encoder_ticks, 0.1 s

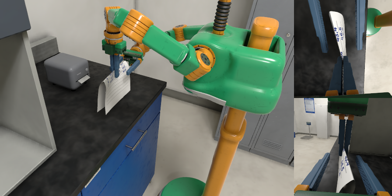R joints 72 28 -90 83 -11 36 -99, 387 115 162, -4 99 -11, 100 4 -1, 65. L joints 132 32 -126 90 125 -80 136, 386 154 163, 0 -1 -100, -100 -4 0, 2. Torso joints 783. Camera -62 835 610, 34 -75 -57, -90 -44 4
2870,2365,1022,2989,1926,2455,926,65,3549,2411,612,3076,3471,1135,3599,2,783

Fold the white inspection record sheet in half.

2870,2367,1022,2993,1926,2453,926,25,3549,2411,611,3076,3471,1135,3600,3,783
